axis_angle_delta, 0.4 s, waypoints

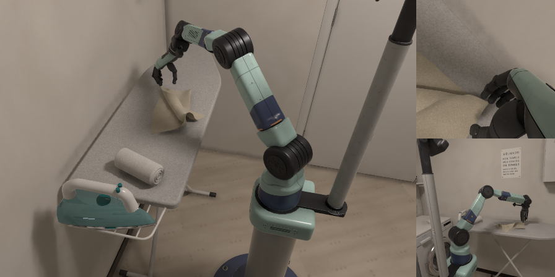R 545 -398 935, -13 -3 -99, 97 20 -14, 43, tips 16 17 125, 21 75 125, 4 75 125, -13 76 122, -27 78 109. Camera 115 879 1762, 14 -75 -65, -98 -21 3

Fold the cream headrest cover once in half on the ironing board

position: -7.2 2.7 5.5; rotation: 0.22 -0.90 0.37 8.6; gripper: 4.2; thumb: -0.1 0.1 -0.1; index: 0.0 0.0 0.0; middle: 0.0 0.0 0.0; ring: 0.0 0.0 0.0; little: 0.0 0.0 -0.1
